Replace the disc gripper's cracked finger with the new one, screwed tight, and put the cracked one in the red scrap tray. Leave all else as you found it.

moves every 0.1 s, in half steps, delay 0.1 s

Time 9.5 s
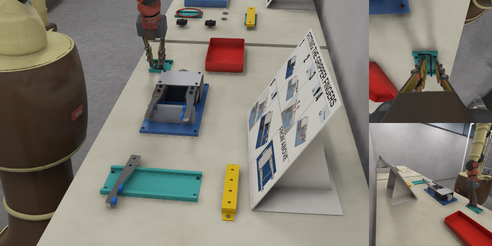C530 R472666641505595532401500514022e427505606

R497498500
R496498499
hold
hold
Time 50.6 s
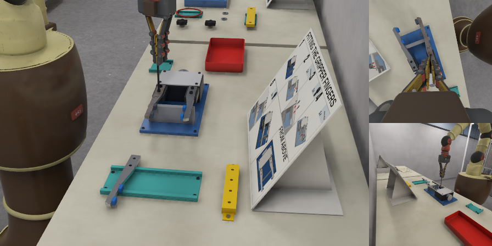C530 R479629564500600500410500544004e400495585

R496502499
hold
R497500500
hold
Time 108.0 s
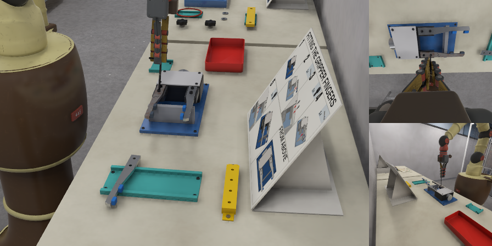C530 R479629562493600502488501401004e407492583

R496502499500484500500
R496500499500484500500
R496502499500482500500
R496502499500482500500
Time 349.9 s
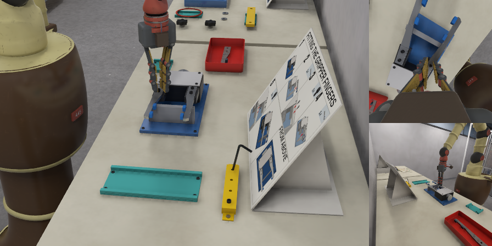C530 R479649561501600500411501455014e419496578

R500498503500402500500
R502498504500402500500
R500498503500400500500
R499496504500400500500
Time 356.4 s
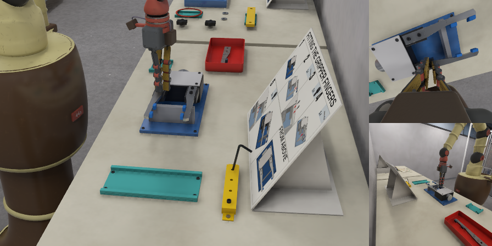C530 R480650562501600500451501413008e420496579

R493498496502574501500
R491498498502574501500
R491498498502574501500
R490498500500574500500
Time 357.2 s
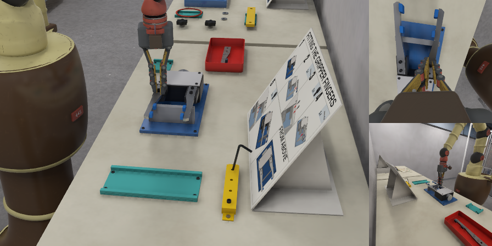C530 R478650561501600500400501505008e419496578

R490496502500574500500
R490496502500574500500
R492496504502574501500
R492496504502574501500
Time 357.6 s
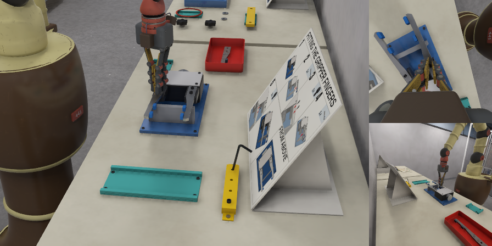C530 R478650561502600499414502551008e418495579

R493496502502574501500
R495496503502574501500
R495496503501566498500
R495496503501554498500
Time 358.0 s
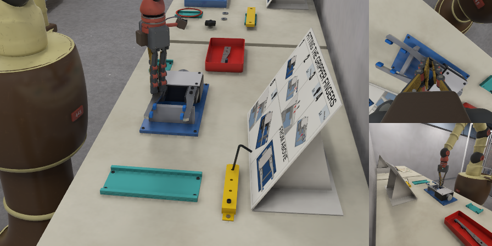C530 R477650562501600500459501591008e418495579

R496496502502542501500
R496496502502530501500
R497496500500514500500
R497496500500504500500
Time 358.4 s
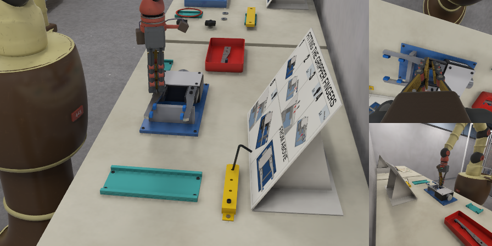C530 R477650562501600500485500599008e418495579

hold
hold
R497496500500500500506
hold
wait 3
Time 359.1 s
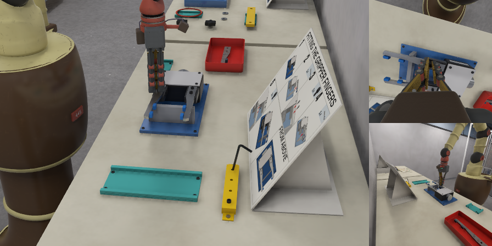C530 R477650562501600499487501599009e418495579

hold
hold
hold
R497498497500492500500
R497498497500478500500
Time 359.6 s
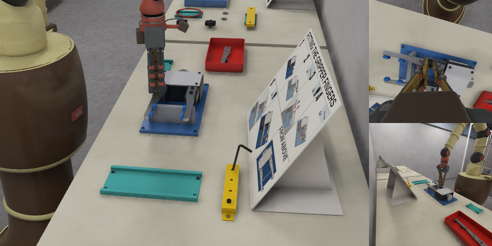C530 R477650562501600499487501599014e418495579

R497496497500460500500
R498496496500444500500
R499496494500428500500
R501496496500412500500
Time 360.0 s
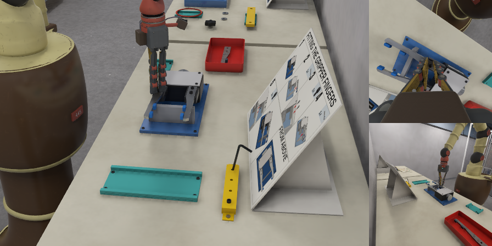C530 R477650562501600500454501589014e418495579

R501496496500404500500
R501496496500402500500
R504498495500402500500
R504498498501400498500
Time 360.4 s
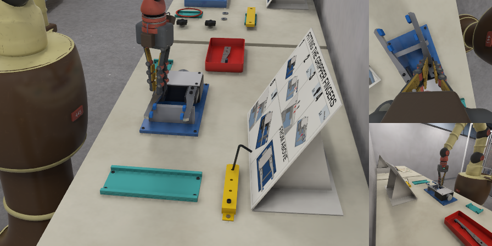C530 R478650561500600500407501538014e419496578

R504498498500400500500
R503496500500400500500
R502496501500400500500
R502496501500402500500
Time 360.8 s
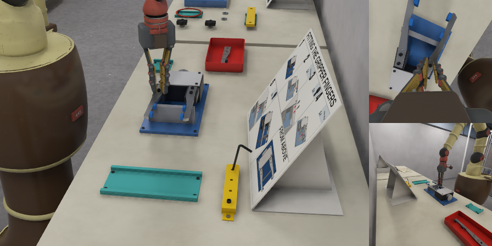C530 R479650561500600500406500465014e420496578

R502498501500402500500
R500498503500400500500
R499498504500400500500
R499496504500400500500
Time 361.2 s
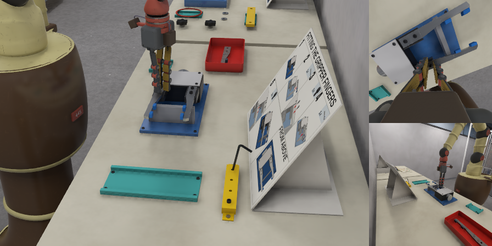C530 R479650562500600500447500415014e420496578

R497496503501402498500
R497496503501402498500
R496498505498400499500
R495498503498400499500
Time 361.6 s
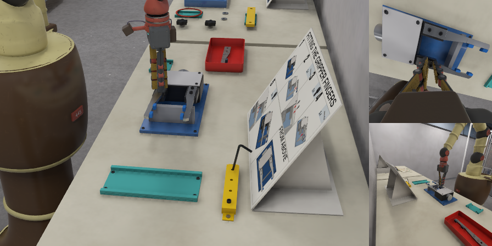C530 R479650563500600501527501404014e420496579

R495496503500402500500
R493496502500402500500
R493496502500400500500
R493498502500400500500
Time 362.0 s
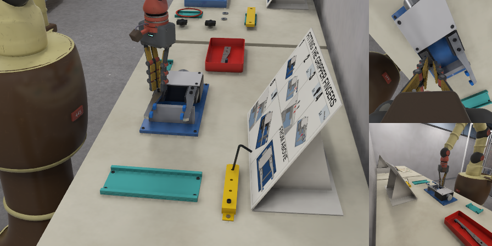C530 R479650563500600500579500439014e420496579

R494498501500400500500
R493498499498400499500
R491496498498402499500
R491496498500402500500
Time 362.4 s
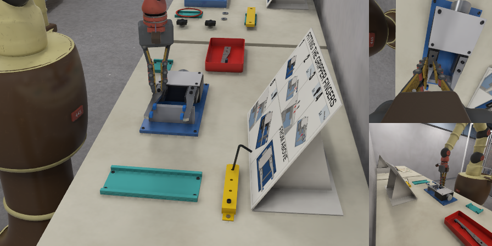C530 R478650564500600499598500519014e419496580

R493498496500408500500
R494498495500420500500
R495498496500436500500
R497496497500452500500
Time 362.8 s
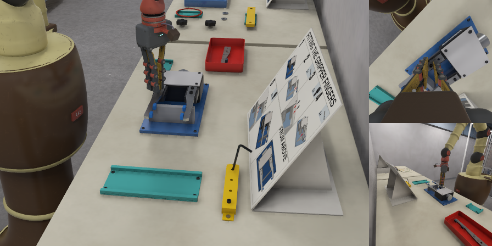C530 R477650563500600499568500574014e418495579

R496496499500470500500
R496496499500486500500
hold
R498498499
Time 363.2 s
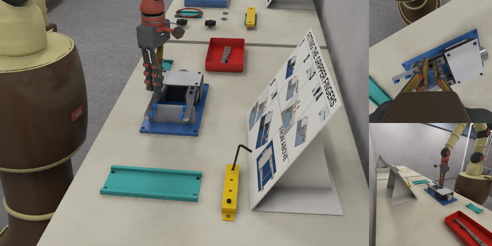C530 R477650563500600500552500585014e418495579

hold
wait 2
R498498499
R498500499500500500493
hold
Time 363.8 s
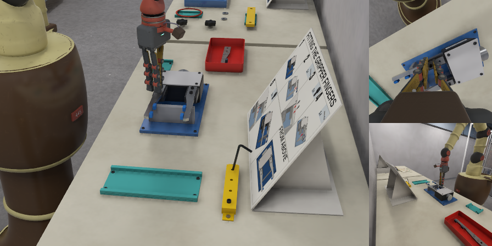C530 R477650563500600500552500585014e418495579

R498498499
hold
hold
hold
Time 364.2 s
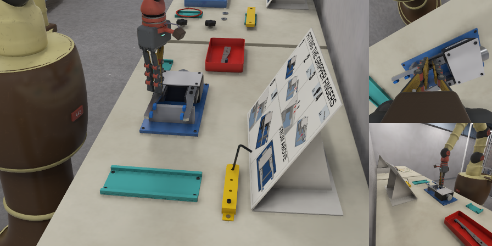C530 R477650563500600499552500585009e419496579

hold
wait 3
R498496499500502500500
R498496499500512500500
R498496499501522498500
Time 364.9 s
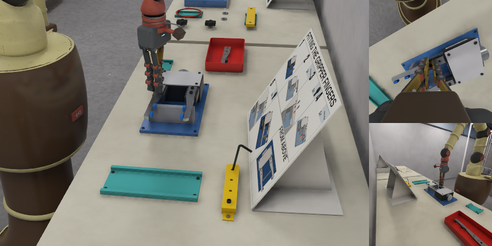C530 R477651563500600499553500585009e419496579

R499496502501536498500
R499496502500548500500
R499496502500560500500
R500496500500570500500
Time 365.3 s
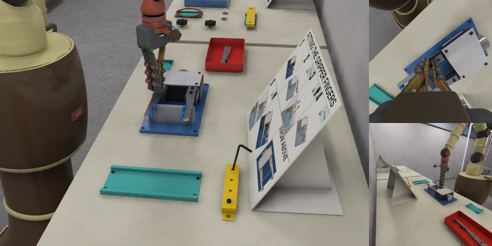C530 R477650563500600500573500569008e419496579

R500498500500574500500
R500496500500574500500
R501496498500574500500
R501498498500574500500
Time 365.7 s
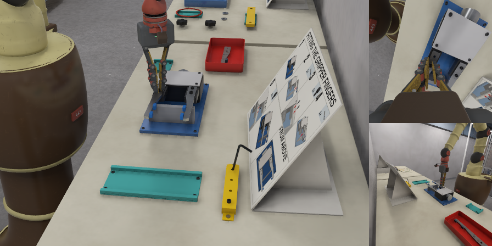C530 R478650564500600499597500522008e419496579

R501496498501574498500
R501496498501574498500
R503496497500574500500
R501496496500574500500
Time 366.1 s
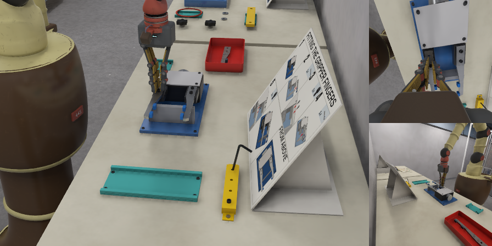C530 R479650564500600500595500467008e420496579

R501496496500574500500
R501496496500576500500
R501498496500576500500
R499498494501574498500
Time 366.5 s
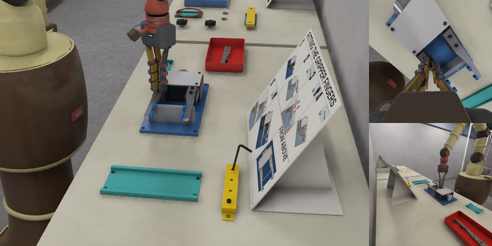C530 R479650563499600500563500422008e420496579

R499498494501574498500
R499498494500574500500
R497498495500574500500
R497498495498574499500
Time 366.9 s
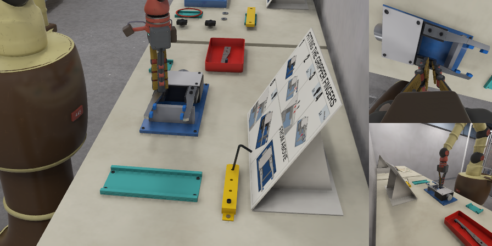C530 R480650562500600501512501401008e421496579

R495498496498574499500
R495498496500574500500
R495498496500574500500
R494498495500574500500
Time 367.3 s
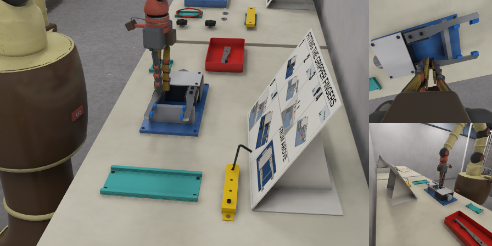C530 R480650562501600500458501409008e420496578

R495498496500574500500
R494498498500574500500
R494498498500574500500
R494498498500574500500
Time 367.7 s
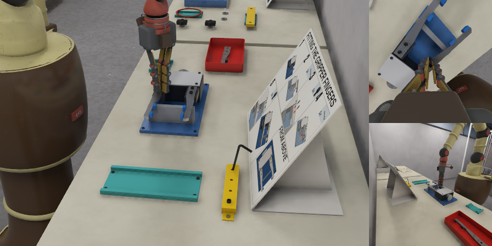C530 R479650561500600500416500445008e420496578

R494498498501574498500
R494498498501574498500
R494498498500574500500
R494498498500574500500
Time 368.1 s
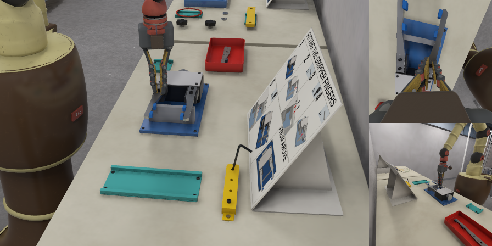C530 R478650561501600500400501498008e420496578

R494498501500574500500
R494498501500574500500
R494498501500574500500
R493496502501574498500
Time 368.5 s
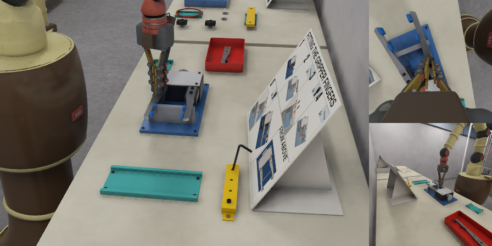C530 R478650561501600500414501551008e419496578

R493496502501576498500
R496496502500574500500
R496496502502564501500
R496498502502554501500
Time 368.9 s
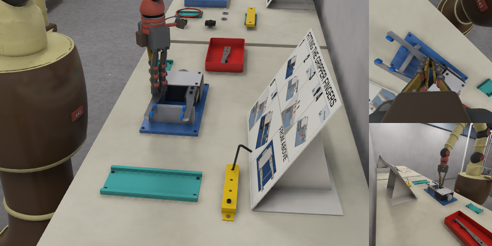C530 R477650562501600499454501589008e419496579

R497498500500542500500
R497498500500530500500
R497498500500516500500
hold
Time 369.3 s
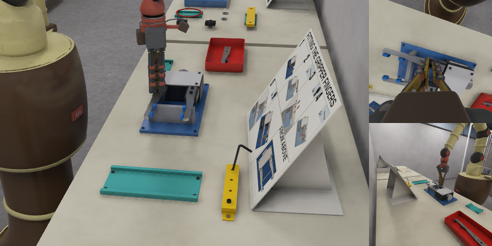C530 R477650562501600500485500599008e419496579

hold
R497498497500500500506
hold
hold
hold
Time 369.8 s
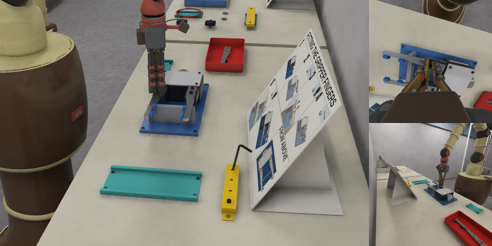C530 R477650562500600500487500599008e419496579

hold
R497496500
R497496500501498498500
R498496499501486498500
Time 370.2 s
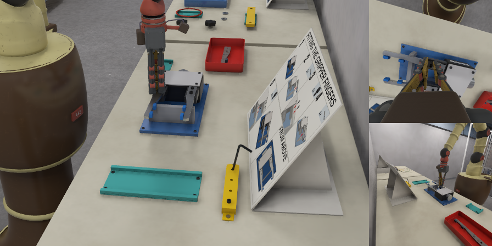C530 R477651562500600500487500599014e419496579

R500498497500470500500
R498498496500450500500
R498498496500436500500
R499496494498420499500
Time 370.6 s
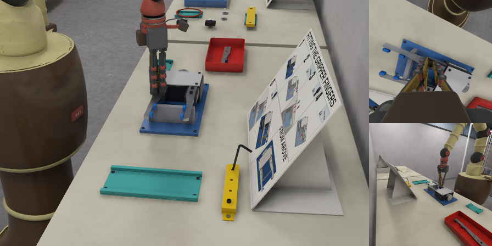C530 R477651562501600500466500594014e419496578

R501496496498408499500
R501496496500402500500
R501496496500400500500
R503496497500400500500
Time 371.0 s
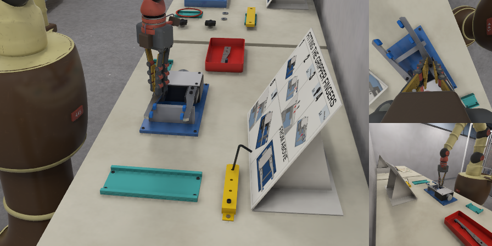C530 R478650561501600500416501554014e419496578

R504496498500400500500
R503498500500402500500
R503498500500402500500
R502496501500400500500
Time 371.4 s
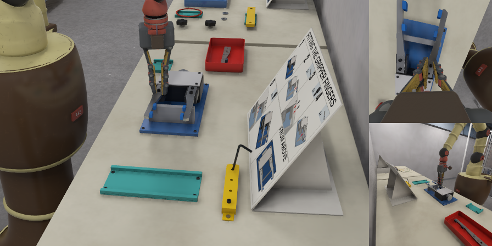C530 R479650561501600500400501492014e420496578

R500496503498400499500
R500498503498400499500
R500498503500402500500
R500496503500402500500
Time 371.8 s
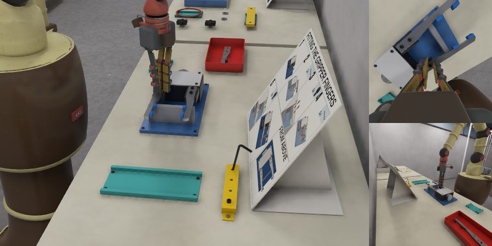C530 R479650561501600500439500421014e420496578

R499496504500400500500
R498498506500400500500
R496498505500402500500
R496496505500402500500
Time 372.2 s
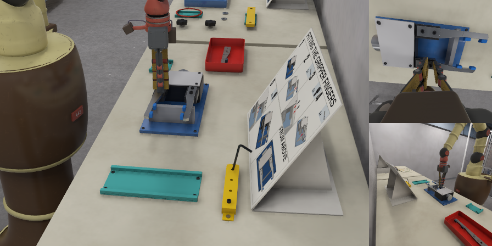C530 R480650562500600500509500400014e420496579

R496496502500400500500
R496496502500400500500
R494498501500400500500
R493496502498400499500
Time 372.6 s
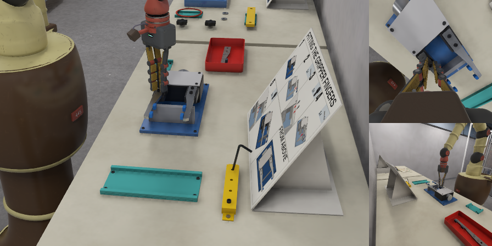C530 R479650563500600500574500432014e420496579

R492496501498402499500
R493496499500402500500
R491498498500400500500
R494498498500400500500
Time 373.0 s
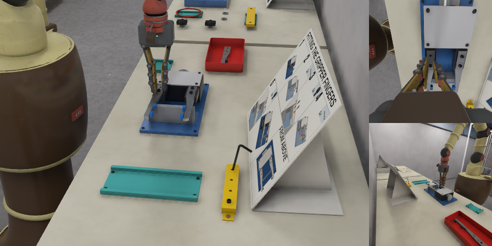C530 R478650564500600499600500500014e419496580

R494498498500404500500
R493498496500414500500
R493498496500426500500
R495496496500444500500
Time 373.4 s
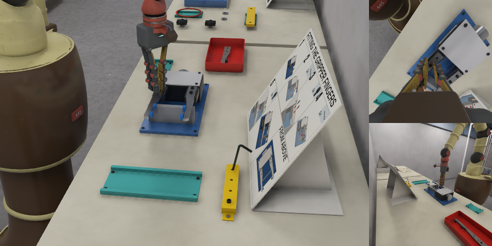C530 R478650563500600499576500565014e419496579

R495496496500460500500
R497498497500480500500
R497498500500494500500
hold
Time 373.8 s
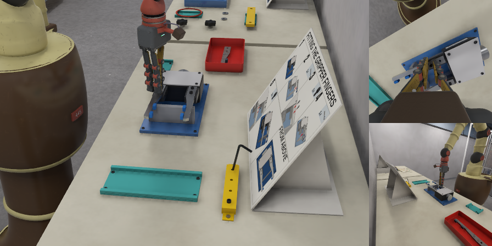C530 R477650563500600499553500585014e419496579

hold
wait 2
R496496502500500500493
hold
hold
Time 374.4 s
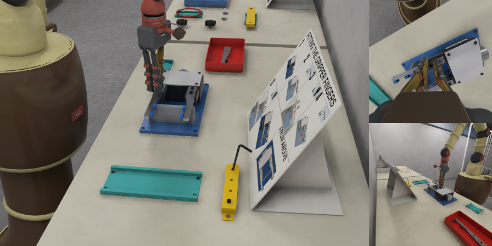C530 R477650563500600499552500585014e419496579

hold
hold
hold
hold
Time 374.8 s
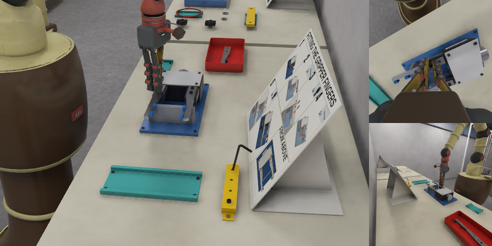C530 R477650563500600499552501585009e419496579

hold
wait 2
R498498499501502498500
R498498499501510498500
R500498500500522500500
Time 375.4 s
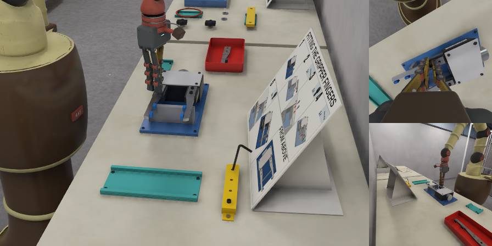C530 R477650563500600499553500585008e419496579

R499498502500536500500
R500498503500548500500
R499498502501560498500
R500498503501570498500
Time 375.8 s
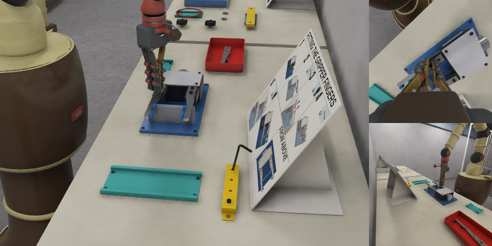C530 R477650563500600499572501569008e419496579

R500496503500574500500
R502496501500574500500
R500496500501574498500
R500496500501574498500
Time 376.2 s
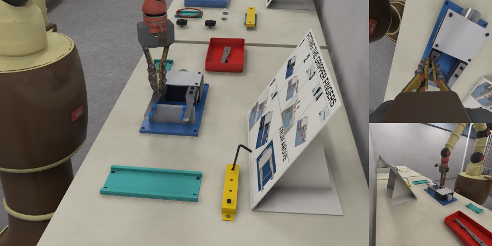C530 R478650564500600499596500529008e419496580

R501496498501574498500
R501496498502574501500
R501496498502574501500
R501496498500576500500
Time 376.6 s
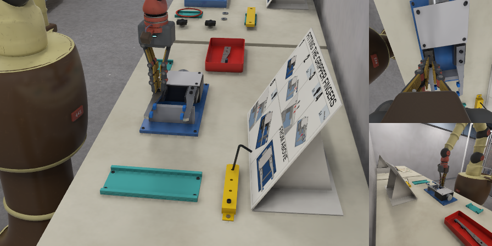C530 R479650564500600500595500468008e420496580

R500496497501576498500
R500498497501574498500
R500498497500574500500
R498498496500574500500
